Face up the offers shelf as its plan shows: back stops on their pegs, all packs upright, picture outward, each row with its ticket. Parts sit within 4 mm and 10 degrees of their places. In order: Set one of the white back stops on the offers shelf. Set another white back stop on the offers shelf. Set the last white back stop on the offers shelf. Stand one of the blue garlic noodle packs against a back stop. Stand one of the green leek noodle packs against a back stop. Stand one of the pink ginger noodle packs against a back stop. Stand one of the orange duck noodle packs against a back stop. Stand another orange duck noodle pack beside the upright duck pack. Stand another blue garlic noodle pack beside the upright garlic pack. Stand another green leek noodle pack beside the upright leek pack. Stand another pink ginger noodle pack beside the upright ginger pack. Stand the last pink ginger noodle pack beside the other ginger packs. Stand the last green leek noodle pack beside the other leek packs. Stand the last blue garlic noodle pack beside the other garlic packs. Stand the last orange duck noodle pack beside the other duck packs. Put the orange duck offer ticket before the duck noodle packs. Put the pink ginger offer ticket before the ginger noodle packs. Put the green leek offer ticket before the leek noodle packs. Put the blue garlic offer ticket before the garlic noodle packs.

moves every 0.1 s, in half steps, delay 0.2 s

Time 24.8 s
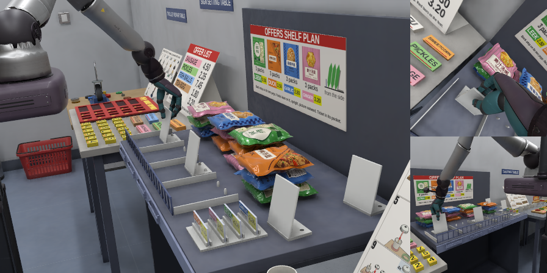C517 R458611672478597491588524542002t516538625i521556627m503554625r487552622l472551609e396490628

R514434502t500485499i500514498m500513500r500515500l500518500
R512442501t499489500i500510499m500510501l500514500
R507454501i500504500r500508500l500508500
R504474500t500499500
hold
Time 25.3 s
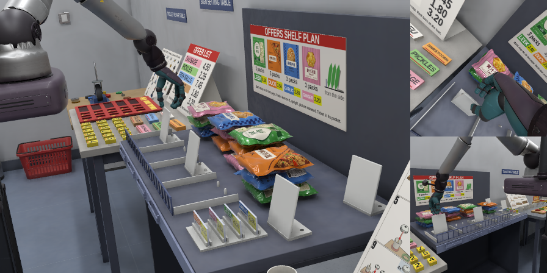C517 R461600673478597491588524542030t515524624i521570625m503568625r487567621l472570609e395484626

Rt500501500
R498498496
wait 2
Rt500498501i500503500m501501500
Rt500484502i500519499m500511500r500504500l500501500
Rt500463498i500537495m500532498r500517501l499511499
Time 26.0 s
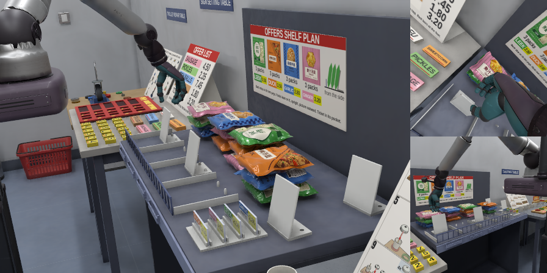C517 R461598673478597491588524542030t515524624i521569626m503569625r487570622l472571610e395483625

Rt500449486i500551484m500549489r500538495l497531493
Rt500456481i500538485m500544486r500548488l494543482
Rt499473483m500532484r501542484l496539477
Rt500490491i500510493l500523482
Rt500497496r500510493l503510490
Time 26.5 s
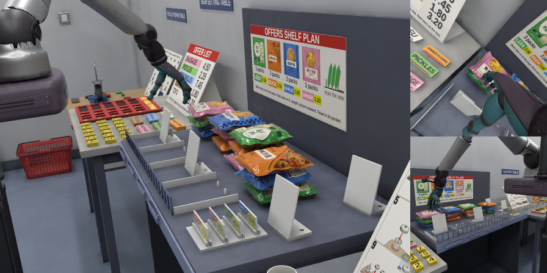C517 R461598673478597491588524542096t515470612i521623612m504620615r487613615l468608599e395483625

Rr500504496l502504496
R506496484499508503500
R517492457498526505500e495504503
R534490427496546511500l500501499e496504502
R546488404497562512500e503504501
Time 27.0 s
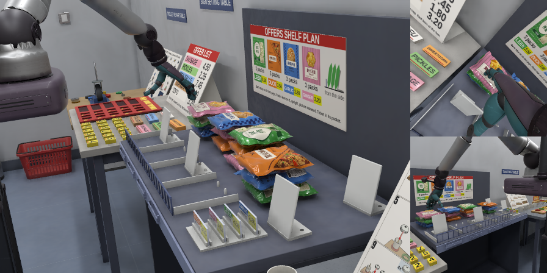C517 R462598672477597492588525540096t515464606i521630607m504631608r488631604l469624584e395483625

R551488391498570514500e513504500
R553488385499574516500
R552488383499576518500
R552488383501576517500
R552486383503576516500
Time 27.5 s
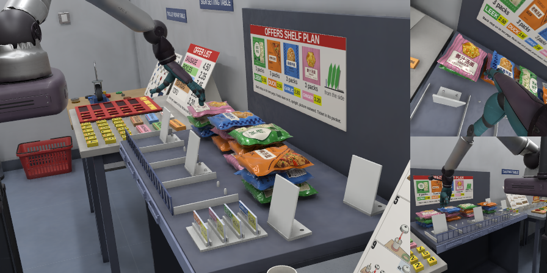C517 R471596652466594504594534496096t515464606i521630607m504631608r488631604l469625583e398483625

R553486381505576515500e554498488
R552486379507576515500e559498484
R550488380509576514500e561498480
R548488381510574513500e566496476
R548488379512574512500e569496473
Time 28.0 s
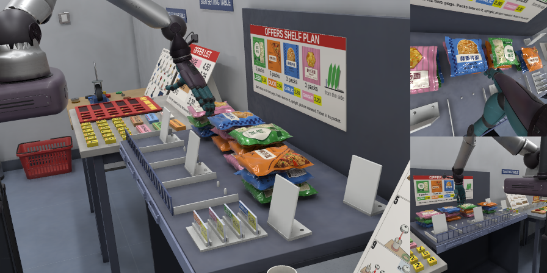C517 R483593629464589527573546449096t515464606i521630607m504631608r488631604l469625583e410482621

R546488380514576511500
R545490378515576509500
R542490381514576507500
R543490383515576504500
R541490384515576504500e564500457
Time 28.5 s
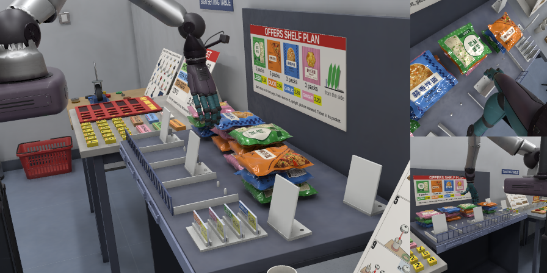C517 R493591605479583552532556424096t515464606i521630607m504631608r488631604l469625583e425480614

R541490384516576501500e563502455
R541490384517576499500e560504454
R540490387516576497500e559502451
R540490387515576495500e554504451
R540490387515574495500e553504452
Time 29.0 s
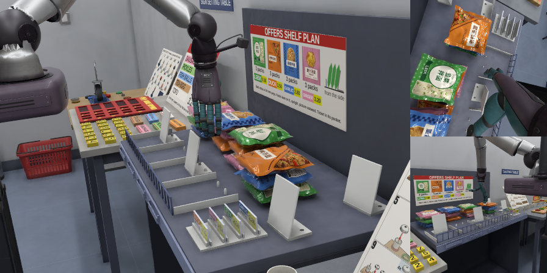C517 R504589581512575565488566426096t515464606i521630607m504631608r488631604l469625583e438480604

R540492387516574492500e550506451
R543492388516576491500e546508452
R542494390513576490500e542510457
R541494393510574489500e537512461
R539496403508568488500e532512465
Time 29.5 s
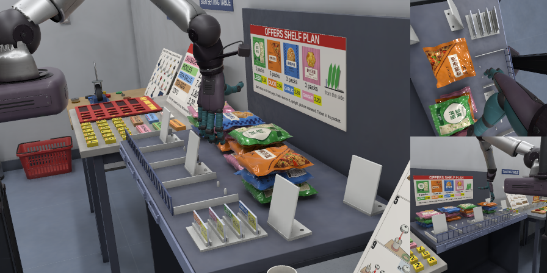C517 R515587558550566556456575450096t515464606i521630607m504631608r488631604l469625583e448481594

R533498414508560488500e527514472
R528500432504548489500
R519504450503536492500
R513506470502522495500
R504504485501512497500
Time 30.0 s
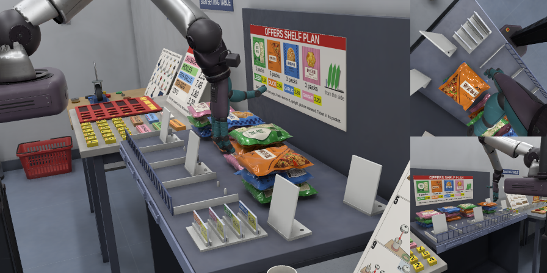C517 R523586538574559531445581477096t515464606i521630607m504631608r488631604l469625583e454484588

hold
hold
hold
hold
hold
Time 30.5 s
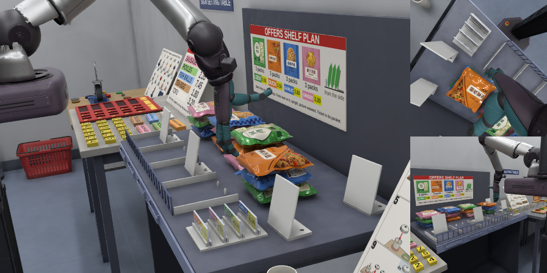C517 R524587536578558526445582482096t515464606i521630607m504631608r488631604l469625583e454484588

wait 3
R496530500
R495562503
R496594502502500499500e535556490
R498606501e539568489
R500602500e536568488
R505590502e529564491
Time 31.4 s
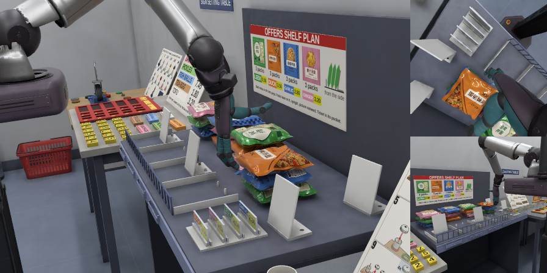C517 R524600536578557526445582482096t515464606i521630607m504631608r488631604l469625583e459492586

R518566505
R531546510
R539530513
R544524515
R550514517
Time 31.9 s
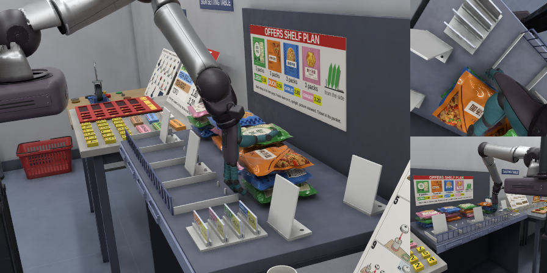C517 R529614538578557526445582482096t515464606i521630607m503630608r488631604l469625583e464503584

R552508518
R555500519e505528502
R555500519499500498500
R557498518
R558498520
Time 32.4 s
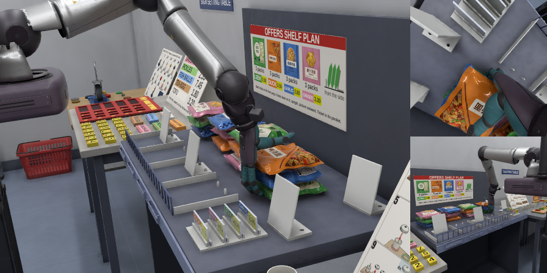C517 R540617541578558526445582482096t515464606i521630607m503631608r488631604l469625583e465508584

R557498518
R557498518
R548496513m501499501
R533488509e504520498
R505468502
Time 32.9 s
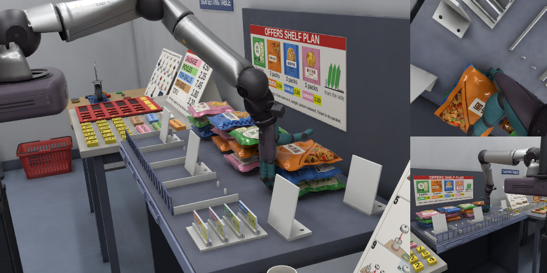C517 R552616545578557526445582482096t515464606i521630607m504631608r488631604l469625583e467514582

R482442495
R476412491
R481394491
R489394496e477434513
R495406498e479448512
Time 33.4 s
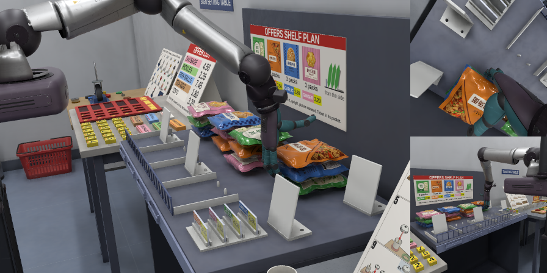C517 R551604545578557526446582482096t515464606i521630607m504630608r488631604l469625583e465505585

R495430498e484466509
R497450499e491478504
R497472499
R497486499
hold
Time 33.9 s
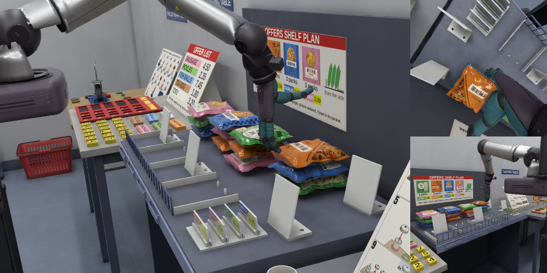C517 R551589545578557526446582482096t515464606i521630607m504630608r488631604l469625583e461497586

hold
hold
R498498486499482503500t500503504i500494505m500494505r500494506l502495506
R495500474497464508500t500512510i500488510m500488510r500488510l503490511
R493500461494444511500i500488509m500488509r500488510l502490511
R493500457492434512500t500509507i500488509m500488509r500487509l501489510e529516443
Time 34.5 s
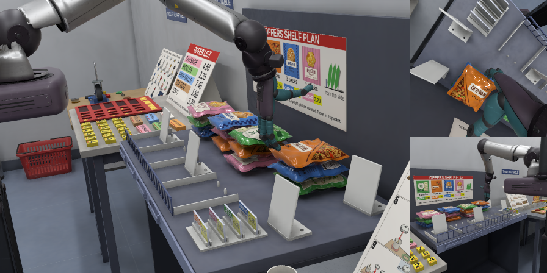C517 R550589544576558529446582479096t515466608i521627609m504627611r488628607l470623586e462497584

R494500454491428513500t500505504i500488508m500488508r500488508l500489509
R494502454488426512500t500504502i500489507m500488506r500488507l500489508
R492502455487424510500t500504502i500487506m500487504r500488504l500487508
R492502455486426509500t500505502i500486503m500488501r500487501l501490506
R493502457485426507500t500507504i500488501m499488500r500488500l501491504
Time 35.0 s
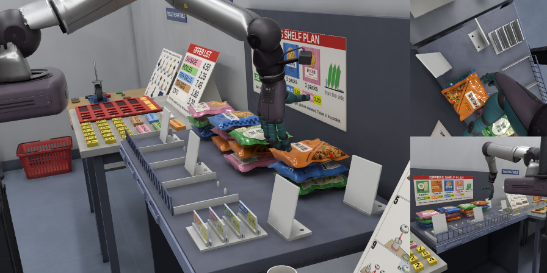C517 R549590536549567556457574449096t515479618i521609623m504608624r488608621l472605602e468500571

R496502458485426507500t500508504i500488500m499488500r500488500l501489504e516532458
R496500458485426505500t500510504i500489500m500487500r500488500l500488502
R494502459484426503500t500510502i500487500m500488500r500488500l499488501
R493502461482424499500t500509501i500488500m500488500r500488500
R492502464481424498500t500513501i500488500m500488501r500488500l499491499
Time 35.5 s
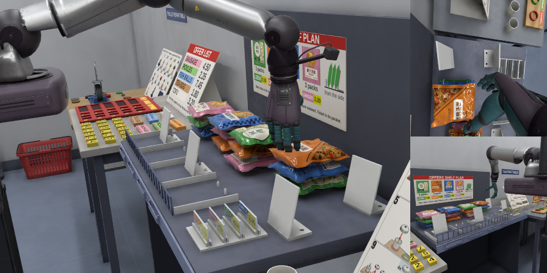C517 R546591528511575565488566426083t515490623i521588626m504588625r488588622l473584610e472505562

R493502466482424495500t500514500i500488500m500488500r500488500l500497500
R493502466484426494500t500513500i500495500m500495500r500495500l500496500e504506489
R493502466484426494500t500511500i500495500m500495500r500495500l500497500e499504498
R491504467483426492500t500512500m500497500
R489504467484426490500t500513500
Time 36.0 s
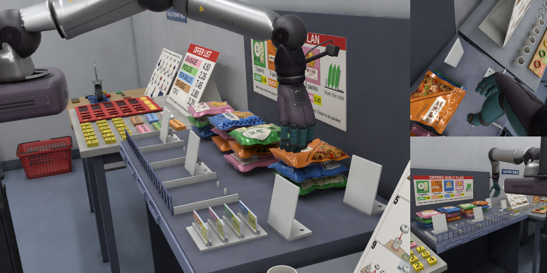C517 R544591519479583552533556424048t515509624i521572625m504573625r488573622l472575610e472506559

R488502468488426488500t500502500i500498500
R487504466489426485500t501505499i500496499m500498499
R486504465489426485500t500502500i500499500m500499500
R484506466491424484500t501509499i500497499m500498499e494470478
R484504466492424484500t500503500i500502500m500501500e495470469
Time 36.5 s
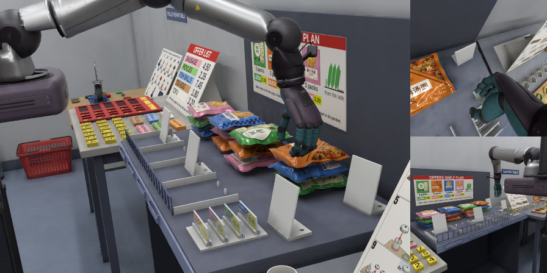C517 R542593511464589527573545448033t515520624i521567625m504569625r488570622l472572609e471502557

R484506466494424483500t500504500i500499500m500499500
R484506466496426482500t499499501i500503501m500501501
R483508464497428484500
R483508464499430483500
R486508469500436485500
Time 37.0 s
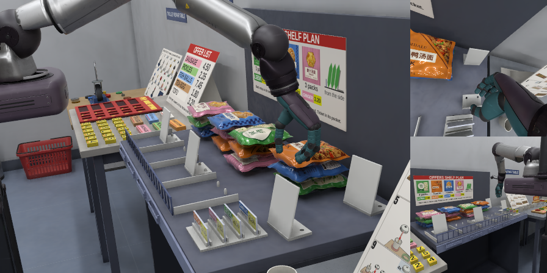C517 R539595503467594503594533493028t515525624i521568625m504569625r488570622l472572609e470495548

R487508473502446486500
R492510482502460490500
R492510488501472493500
R495506494501484497500
Re502508495
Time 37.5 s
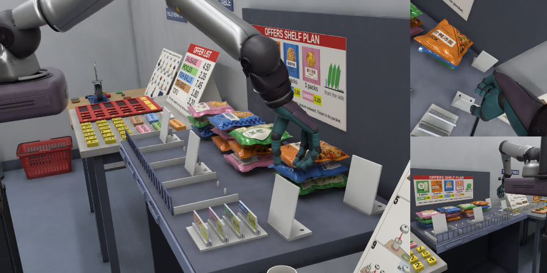C517 R537597497477597492592524532030t515524625i521569626m504569626r488570622l472572609e468493536

hold
R496500502
hold
hold
R498498501
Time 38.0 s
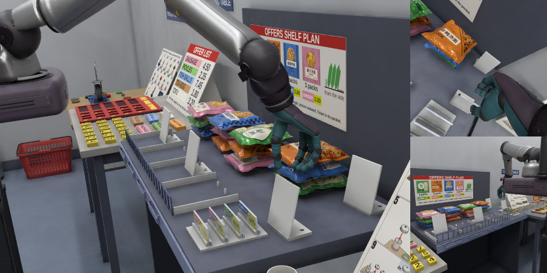C517 R537598496478597491590524536030t515524625i521569626m504569626r488570622l472572609e468493535

R496502502
R491522500502498499500
R482546499
R479562497
R480562496500498500500
R485552496
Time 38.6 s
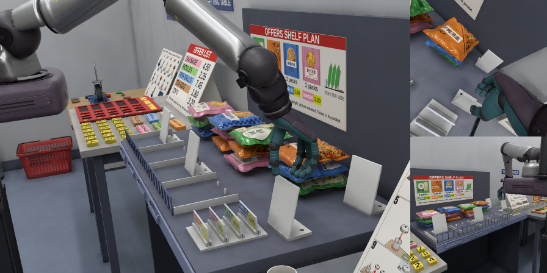C517 R535604496478597492590523537030t515524625i521569626m504569626r488570622l472572609e469496533

R488538499e506524495
R491522500e504516500
hold
hold
R498500501
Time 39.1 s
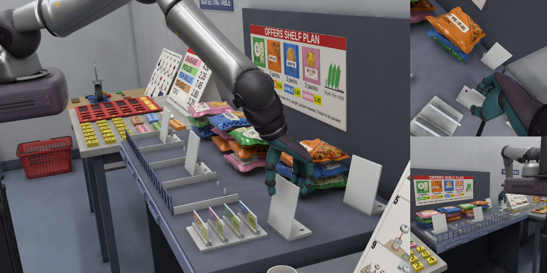C517 R533612495478597492590523538030t515524625i521569626m504569626r488570622l472572609e470500532

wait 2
Rt500507500i500494500m500494500r500495500l500495500
hold
Ri500493500m500494500r500495500l500495500
Rt500506500i500493500m500494500r500495500l500494500
Rt500505500i500493500m500494500r500495500
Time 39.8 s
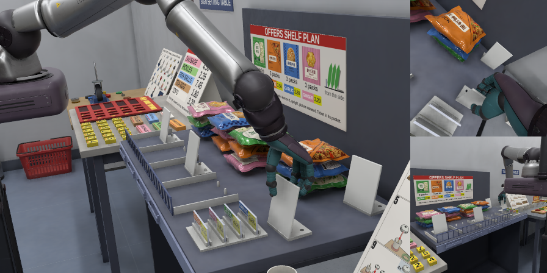C517 R533612495478597491590523538019t515530625i521564626m504564626r488566622l472568609e470501532

Rt500505500i500493500m500494500r500495500l501494500
Rt500506499i500493499m500494499r500495500l501494500
Rt500506499i500493499m500494499r500495500l500494500
Rt500505500m500494500r500495500l500495500
Rt501504499i500497499m500500499r500491500l500493500
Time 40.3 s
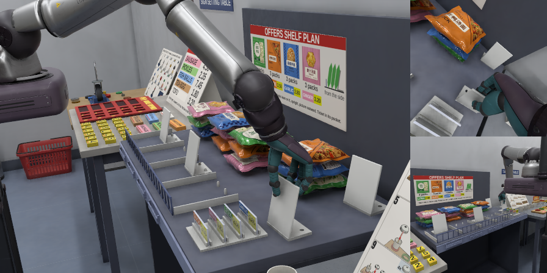C517 R533612495478597491590523538003t515537625i521555626m504555625r488559622l473559609e470501532

Rt501511496i499495498m500499499l500494500
Rt502518492i499492496m500497497
R496488502i499491496r500497499
R495472503t501517493i499488495m501496498l500498500
R485456520t501516494r500497499
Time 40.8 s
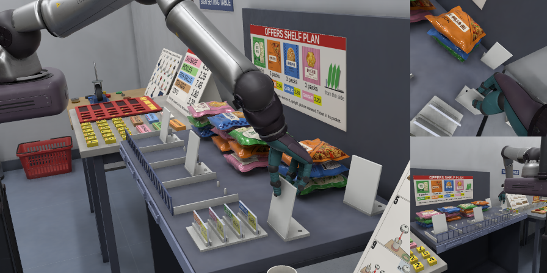C517 R533612495478597491590523538000t516539624i521554626m504553625r488551622l472551609e470500532

R469450547499502498500
R451452575
R437458593500504500500e472416564
R432466602e467420568
R431474604501504502500
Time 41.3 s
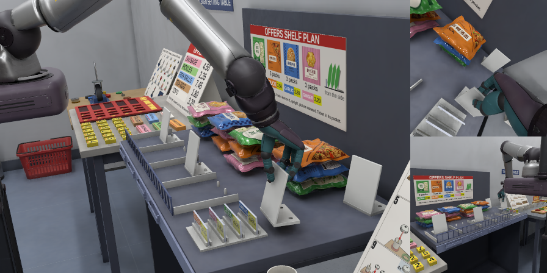C517 R528604503479597491590523537000t516539624i520554626m505553624r487550622l472549609e466487539

R431478604499504503500
R431482604499504503500
R430486605501504502500t500516494m500497499r501497498
R429490608500504500500e460450547
R430496605500504500500
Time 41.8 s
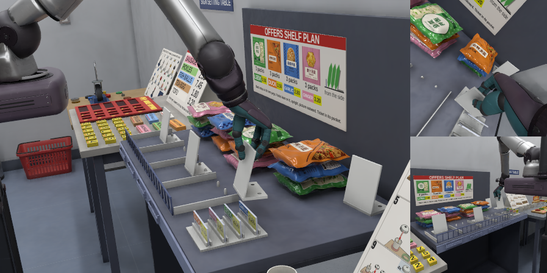C517 R514599525478597492591524534000t516539624i520554626m505553624r487550622l472549609e458472551

R431502603
R435512594499504503500r500499499
R444522579
R459528559
R472530535
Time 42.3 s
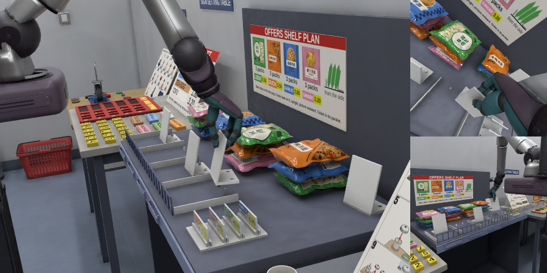C517 R500600547478597492592524531000t516539624i520554626m504553625r487550622l472549609e451465557

R484524518
R492514506
R496506502
hold
hold
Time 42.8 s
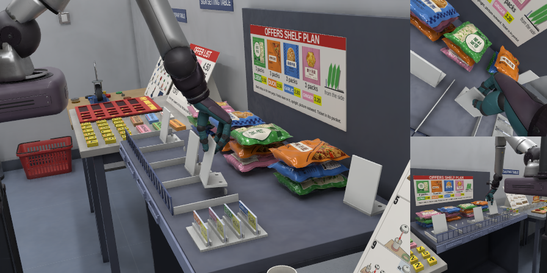C517 R496605553477597492592525531000t515539624i520554626m504553625r487550621l472549609e453466558

Rt499516495
R497500499502500499500
R498506501505490496500
R498512501506478493500
R500516500506474493500
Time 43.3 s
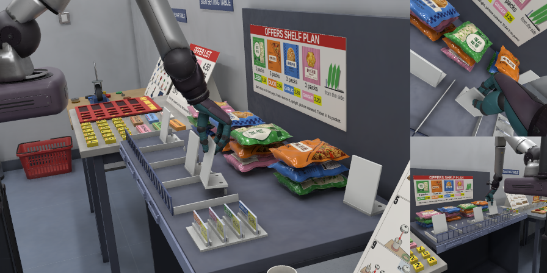C517 R496605553477597492592524531000t515539624i520554626m504553625r487550622l472549609e453467558

R500518500506478493500
R500520500
R497522499
R499520498
R497518499
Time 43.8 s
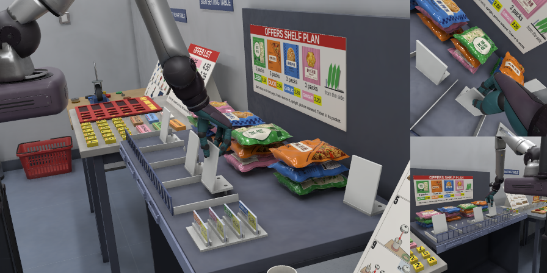C517 R496609554482598493587519545000t515539625i520554626m504553625r487551622l472549609e457471558

R498512501
hold
hold
hold
R499496498t499512495i500491497m500498499
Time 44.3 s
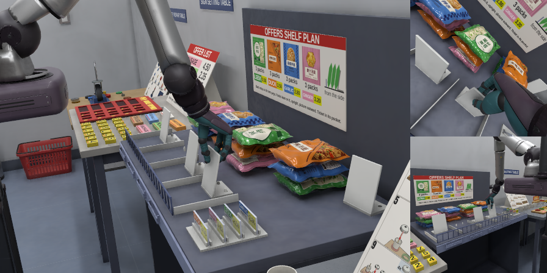C517 R496612554482598493587519545000t515539625i520554626m504553625r487551622l472549609e458474558

R500492500t500504499i500497499m500499500r500499500
R504476500t500499500i500501500m500501500r500501500l500501500
R505458502t500497500i500503500m500503500r500503500l500504500
R508442503t500495500i500505500m500505500r500507501l499505500
R511434504t500485500i500514500m500512500r500517501l499519501
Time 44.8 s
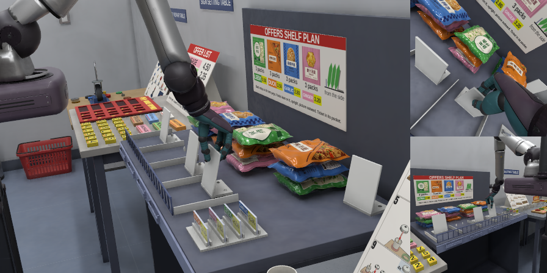C517 R497609554482598493587519545004t515537625i520556626m504554625r487552622l472551609e457471558

R511442504t500488499i500513499m500513500r500515500l500516500
R508454503t500492499i501509499
R503474503t500498500i501502500r500505499l501507499
hold
hold
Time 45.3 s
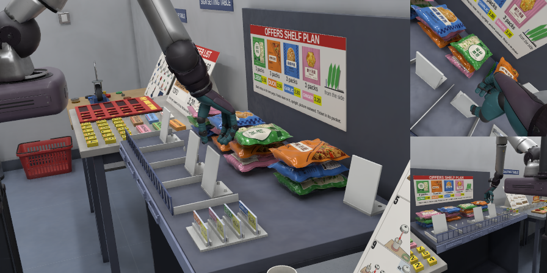C517 R499598555482598493587519545030t515524624i521570625m504568625r487569622l472569609e450463557

hold
hold
B500497499
B498489499
R498498496 B494477500
B491465500
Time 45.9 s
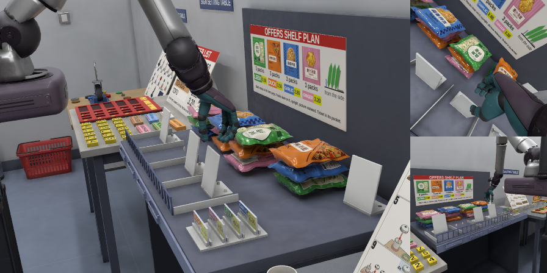C517 R499598554482598493587519545030t515524625i521569626m504569625r487570621l472572609e450463555

B488455500
B487447500
B485442500
B484439500
B484438500
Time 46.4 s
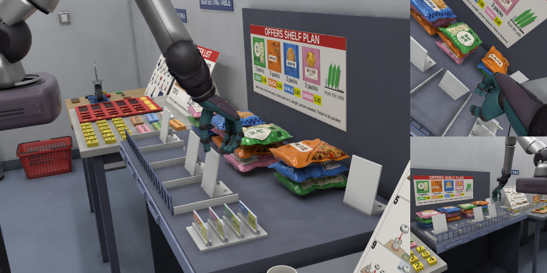C517 R501598528482598493587519545030t515524625i521569626m504569625r487570621l472572609e452463530

B485439500
B486443500
B487449500
B489457499
B492468499
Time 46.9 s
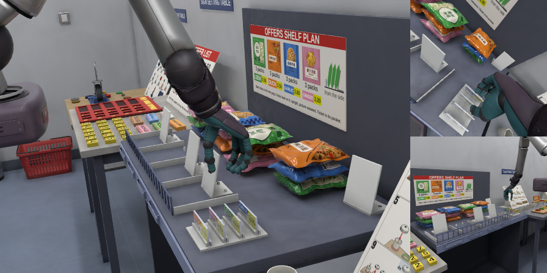C517 R503598495482598494587519545030t515524625i521569626m504569625r487570621l472572609e454463497

B495479500
hold
hold
hold
hold
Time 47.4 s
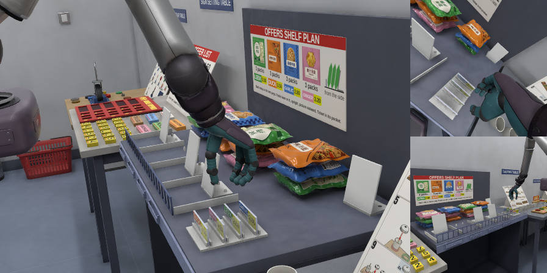C517 R504598485482598493587519545030t515524625i521569626m504569625r487570621l472572609e455463487

hold
hold
hold
hold
R527498510501500497500
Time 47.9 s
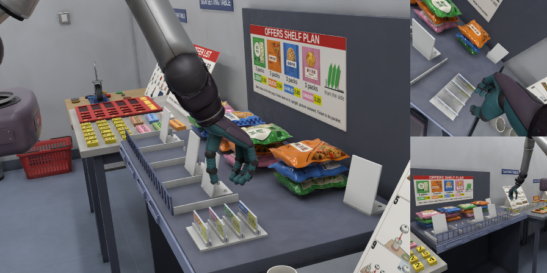C517 R504598485482598493587519545030t515524625i521569626m504569625r487570621l472572609e454463487

R558494521502500495500
R598492536503500492500
R623490547503500492500
R638492551503500492500e536556549
R645490552504500489500e538564553
R646490554504502489500
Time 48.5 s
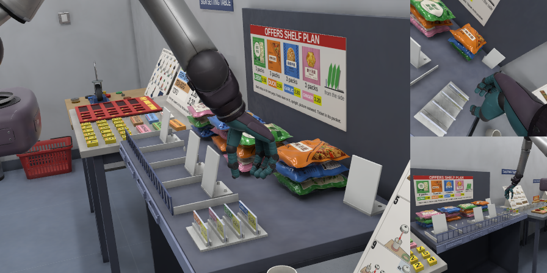C517 R521597491486599495588515545030t515524625i521569626m504569625r487570621l472572609e459470493

R647490556503502488500
R648492557503502488500
R648492557505500487500
R640494554506500489500e541610523
R626498550504500489500
